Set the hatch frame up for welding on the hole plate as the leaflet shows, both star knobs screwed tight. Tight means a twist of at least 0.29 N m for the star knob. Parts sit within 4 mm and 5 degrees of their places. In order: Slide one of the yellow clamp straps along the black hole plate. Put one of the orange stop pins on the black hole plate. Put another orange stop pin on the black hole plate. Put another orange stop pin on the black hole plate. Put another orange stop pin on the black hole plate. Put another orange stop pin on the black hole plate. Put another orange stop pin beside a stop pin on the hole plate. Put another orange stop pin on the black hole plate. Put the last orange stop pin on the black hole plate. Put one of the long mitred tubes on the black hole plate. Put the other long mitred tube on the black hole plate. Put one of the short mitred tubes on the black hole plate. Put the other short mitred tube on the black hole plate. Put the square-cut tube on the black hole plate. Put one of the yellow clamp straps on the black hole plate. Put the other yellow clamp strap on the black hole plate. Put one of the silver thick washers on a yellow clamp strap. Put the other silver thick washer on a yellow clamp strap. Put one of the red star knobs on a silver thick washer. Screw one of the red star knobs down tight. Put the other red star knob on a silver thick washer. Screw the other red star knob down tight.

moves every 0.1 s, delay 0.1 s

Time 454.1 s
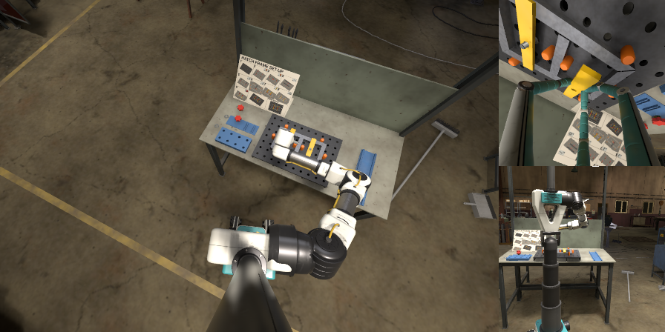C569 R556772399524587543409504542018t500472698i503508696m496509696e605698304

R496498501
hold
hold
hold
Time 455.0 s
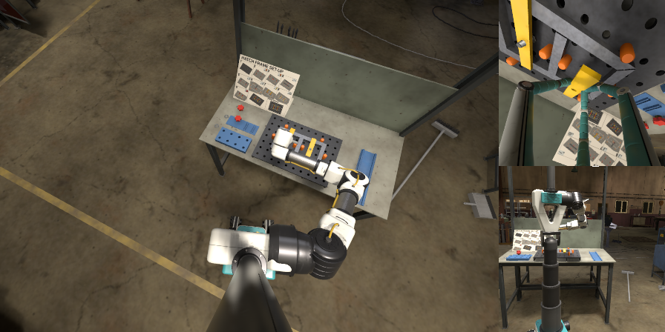C569 R555773400524587544409504542018t500472698i503508696m496509696e603699304

R499503498
R499503498503501499500
R499503498
R498503498503500498500
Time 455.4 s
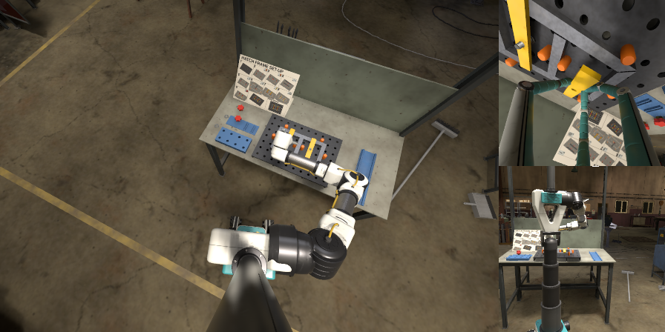C569 R555775400525585546410503543018t500472698i503508696m496509696e603700304

R499503499
R498503498502500498500
R499502499
R499502498
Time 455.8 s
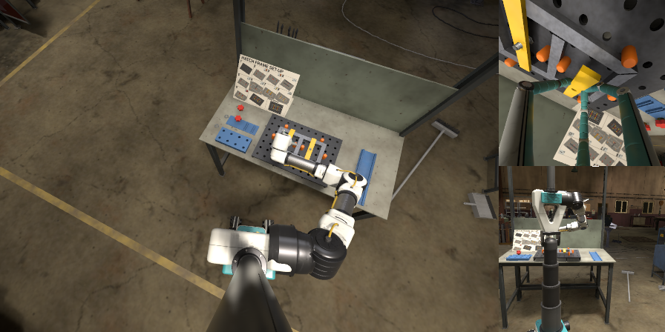C569 R556777400526584547410504543018t500472698i503508696m496509696e602701303

R499501498502500499500
hold
R498499498
hold
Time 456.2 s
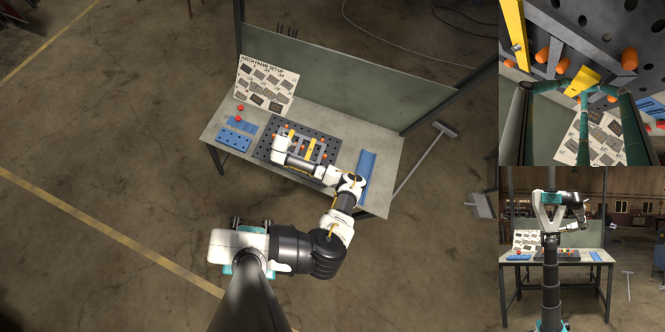C569 R556778400527583548410504543018t500472698i503508696m496509696e602702303

hold
hold
hold
R499498498
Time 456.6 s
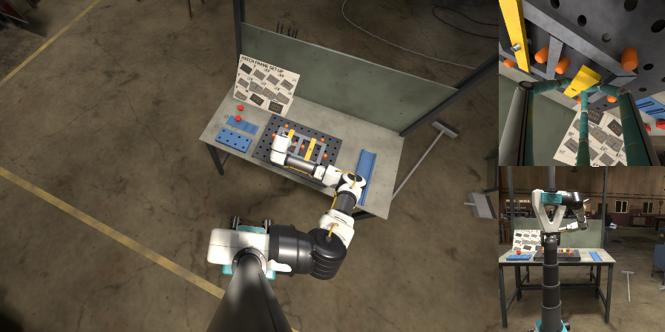C569 R556778400527583549410504543018t500472698i503508696m496509696e602702303

R498499498
R498500498502500499500
R498501497
R499501497503500499500
R499500497503501499500
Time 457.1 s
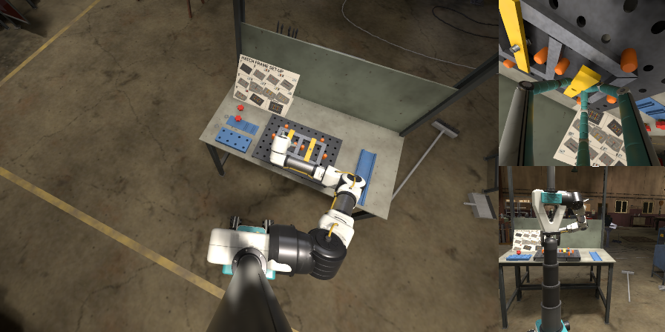C569 R555778399527582550410504543018t500472698i503508696m496509696e602703302

R499501498503501498500
R498501498503500498500
R498502498503500498500
R497502498504500498500
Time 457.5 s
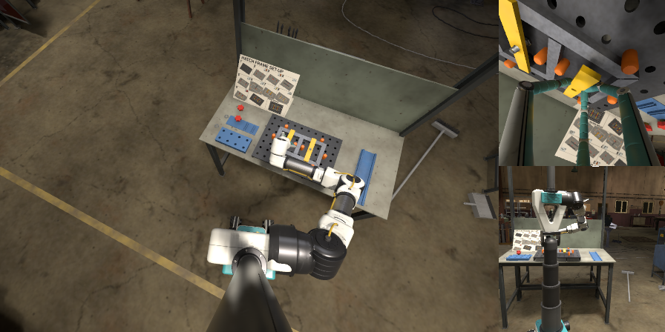C569 R556779399529581552410504544018t500472698i503508696m496509696e602704302

R498502498504500498500
R498502498504500498500
R498502498504500498500
R498502497
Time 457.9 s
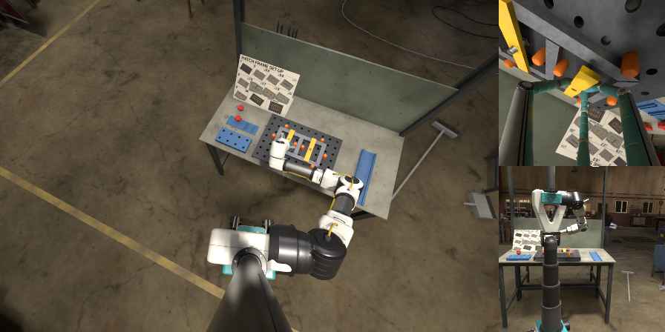C569 R555781399530578555410504544018t500472698i503508696m496509696e601706301

R498502498503500498500e500500499
R499502498
R499502498
R499501498
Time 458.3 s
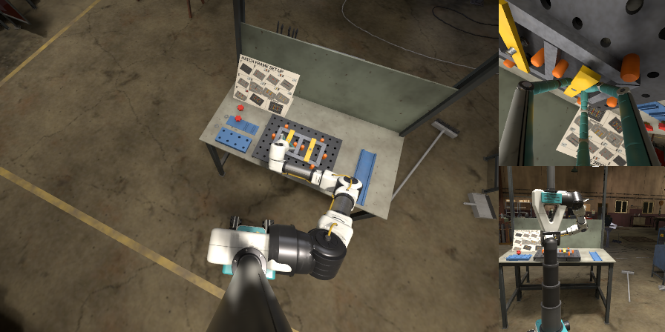C569 R555782399531576557410504544018t500472698i503508696m496509696e601706301

hold
R499499499
hold
hold
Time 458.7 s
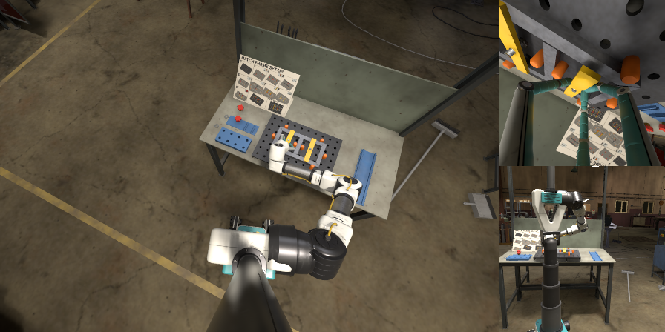C569 R555783399531576557410504544018t500472698i503508696m496509696e601707300

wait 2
R499498499500500500500
R499499499499500501500
R499500500497500502500
R500501500495500503500
R500500500492500504500
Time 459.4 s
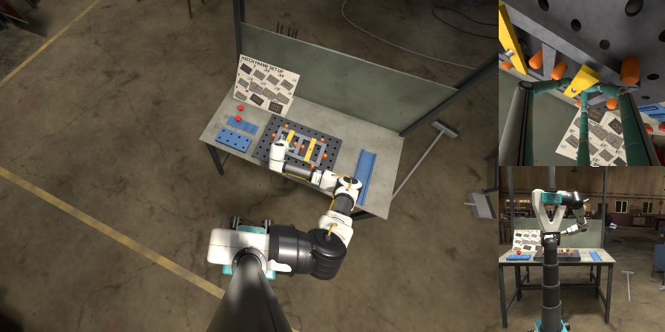C569 R555784399530577556410504544018t500472698i503508696m496509696e601706301

R500500500491500504500
R500500500490500505500
R499500501489500506500
R500499502487500507500
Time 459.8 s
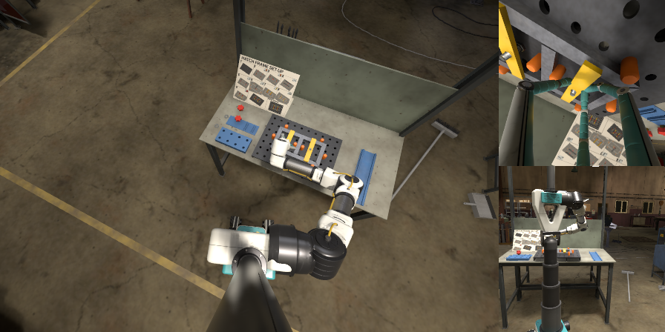C569 R556785399527583549410503543018t500472698i503508696m496509696e601705302

R500499502487500507500
R500499502486500507500
R500498502487499507500
R500498502486499507500
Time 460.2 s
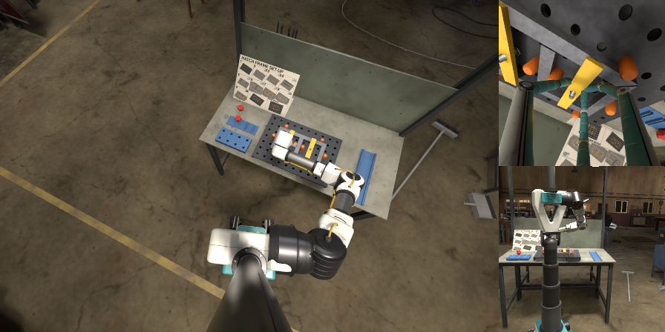C569 R555786399519592534410502543018t500472698i503508696m497509695e600701306

R500497502487500507500
R501498502487500507500
R501498502487500507500
R501498502488500506500
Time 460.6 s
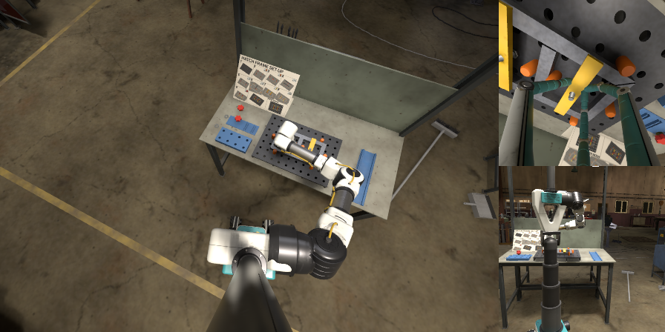C569 R556787399512597522409502542018t500472698i503508696m497509695e599699309

R501498502489500506500
R500499502490500505500
R500499501492500504500
R499499501495500503500
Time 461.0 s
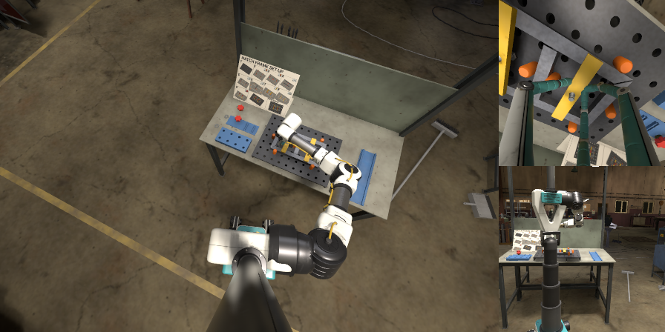C569 R556787400505600508409501542018t500472698i503508696m497509695e595696313

R499499500
hold
hold
hold
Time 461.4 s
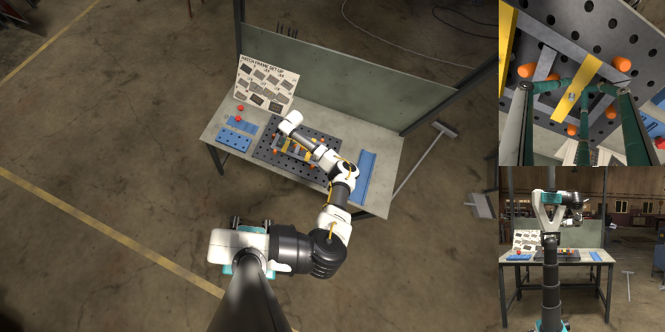C569 R556787400503600505409501542018t500472698i503508696m497508695e594696314

R500501499t500520495i482486491m516487492
R500501500t500501500i500500501m500500501
Rt500499500i501500500m499500500
Rt500499500i501500500m499500500
Rt500499500i501500499m499500499
Rt500498499i501500499m498500499
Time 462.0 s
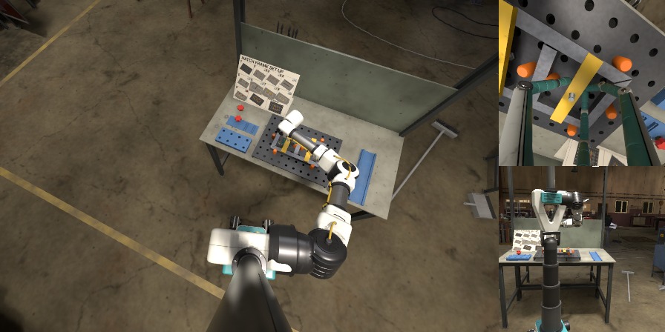C569 R556787400503600505409500542023t500469698i506510697m495510696e594696314

Rt500491500i515505500m485506501
Rt500489501i525508502m475508503
Rt500493501i523507502m479506503
Rt500500501i510503502m490502502
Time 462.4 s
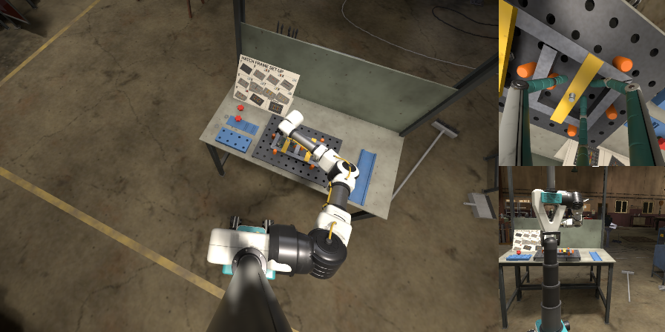C569 R556787400503600505409500542058t500459699i528517699m473517698e594696314

R499494498t500504500
R499486498t500504501e505492502
R497476498500499500500t500504500i499499500
R493468498500497500500t500504500
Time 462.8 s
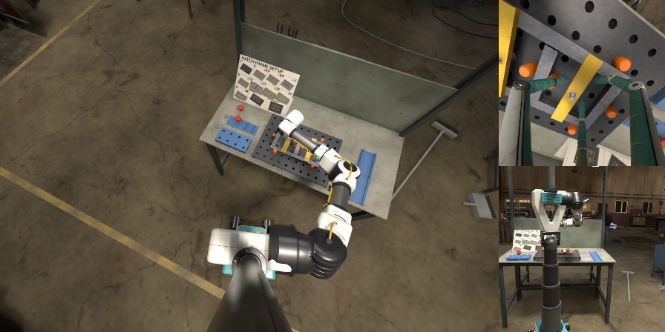C569 R556785400503600505409500542057t500463700i529517700m471517699e594695314

R483467497499493500500t500501500i502501500m498501500
R469472494499488500500
R458479491499483500500t500498500i503501500m497501500
R451486489499479500500
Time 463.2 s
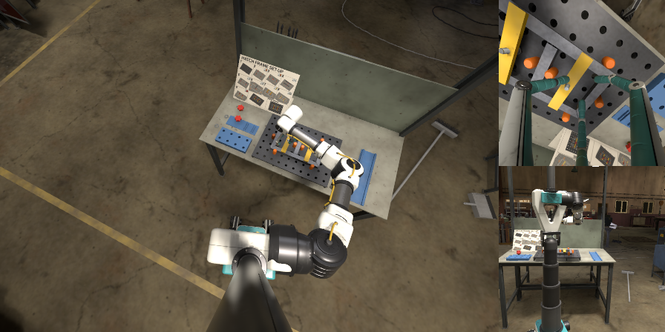C569 R548775398502600505405500532058t500465700i531518699m469518699e595691316

R451491488498478500500t500498500i502501500m498501500
R454496489498477499500i501501500
R457499488498477499500t500498500i501501500m498501500
R458501488499477500500e482498510
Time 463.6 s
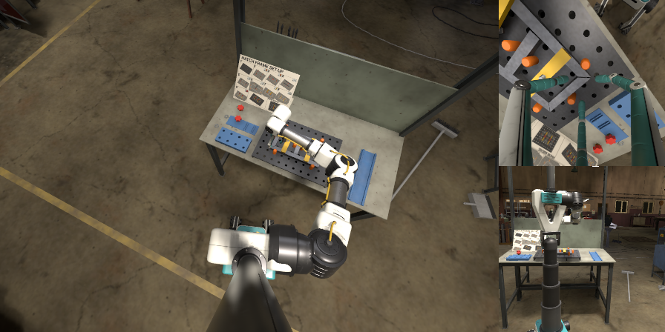C569 R533773395502600503400501506062t500463700i532519699m468519699e589691319

R458501488499478500500i501501500
R458501488499478500500t500499500i501501500
R457501489499477500500t500499500i502501500m499501500
R458501491499477500500
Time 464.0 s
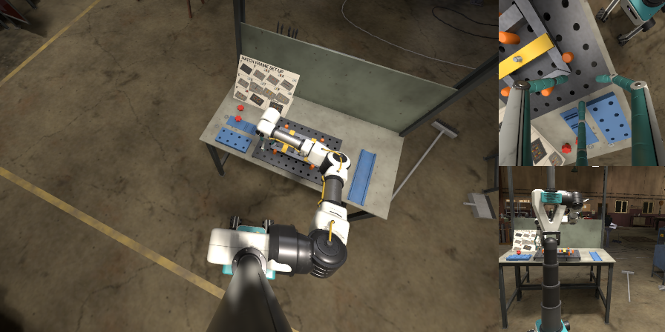C569 R521774392501600502401501484064t500461700i533519699m467519699e584691322

R459501491499478500500t500498500m498501500
R460501492499479500500
R462501492499481500500i501501500
R465501492499482500500
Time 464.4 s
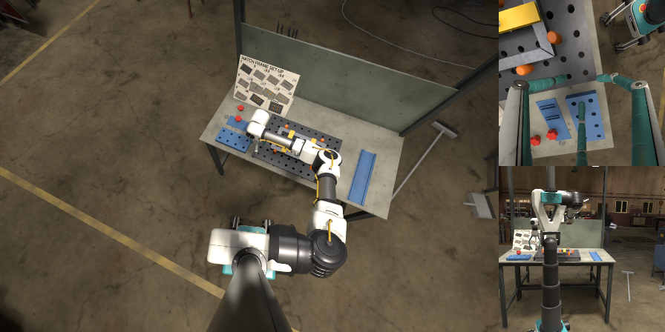C569 R508775389501600501408501460067t500460700i534520699m465520699e577691325

R470501492499485500500
R475500492499487500500
R481500493499490500500t500499500i501500500
R484499494500492500500
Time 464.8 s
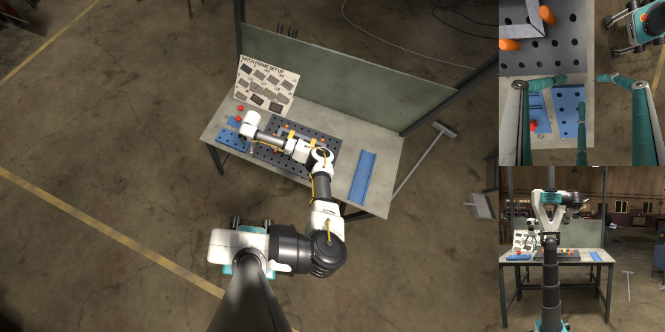C569 R499776386501600500416500445068t500459700i535520699m465520699e570691327

R489499496500494500500
R493499498
hold
hold
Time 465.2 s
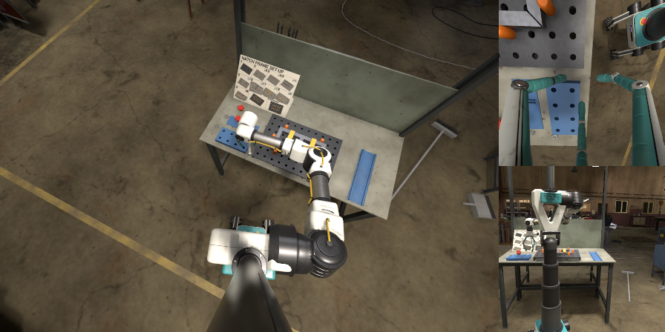C569 R496776385501600500420500440069t500459700i536520699m465520699e567691327

hold
hold
B505503500
B513509500
B522516500
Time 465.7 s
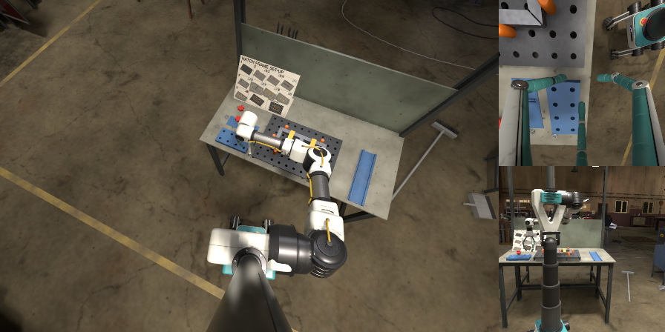C569 R495775386500600500420500440069t500459700i536520699m465520699e566691328

B530523500
B538528499
B545532499
B550535499
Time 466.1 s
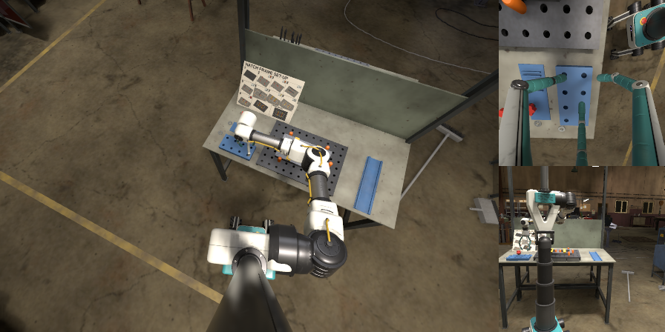C569 R493776386500600500420500440069t500459700i536520699m465520699e565691326

B553537500
B554538500
B554538500
B553537499
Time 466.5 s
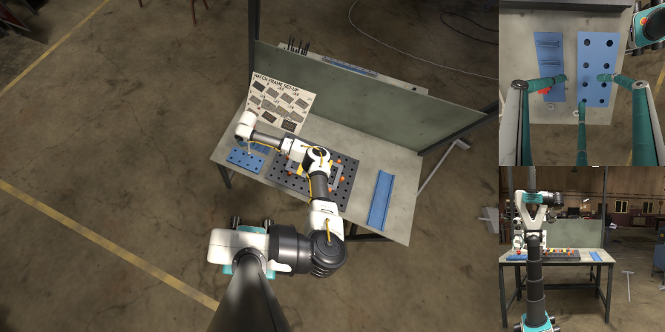C569 R495776386501600500420500440069t500459700i536520699m465520699e567691324

B550535499
B545532500
B539528500
B532522500
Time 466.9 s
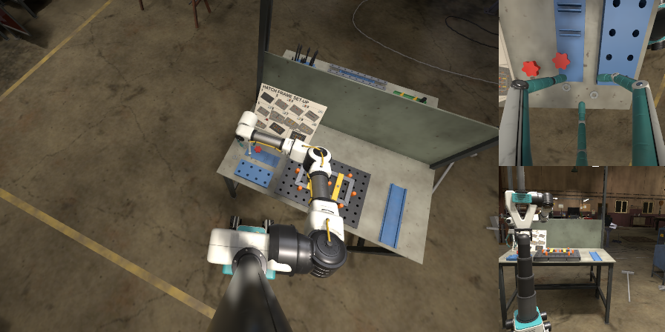C569 R496776385501600499420500440069t500459700i536520699m465520699e570691324

B523516500
B514510500
hold
hold
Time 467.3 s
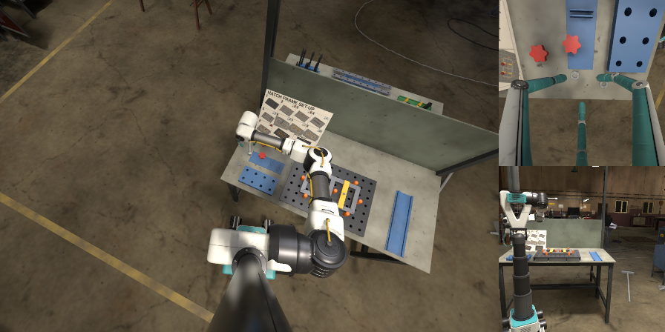C569 R497776385501600499420500440069t500459700i536520699m465520699e570691326

B500500500
Rt500496501i503502501m496502501
Rt500482503i516509503m484510503
Rt500465503i532519503m467519503
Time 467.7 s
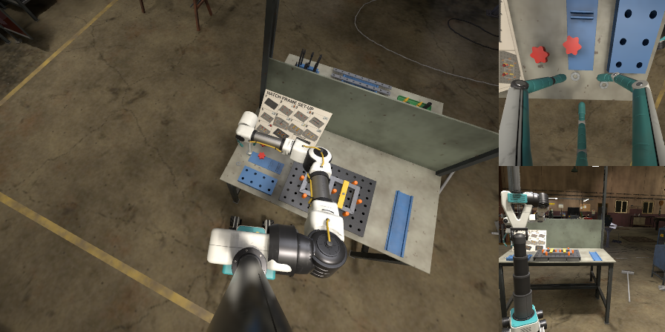C569 R496776385500600500420500440081t500452701i541523701m460523700e567691327

Rt500461500i539523500m462522500
Rt500465497i531518497m468518497
Rt500479497
Rt500490498
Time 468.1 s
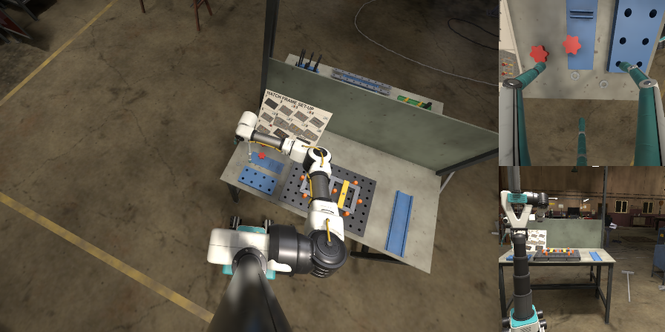C569 R496776385500600500420500440171t500409701i580546701m420546700e567691327

Ri502501499
Rt500501500m501500500
R499500499t500503500i499499500m502499500
R499501499t500512504i485491505m515492505
R499503500t500502500i497499500m502499500
R499504501500501500500t500504499i496498499m504498499
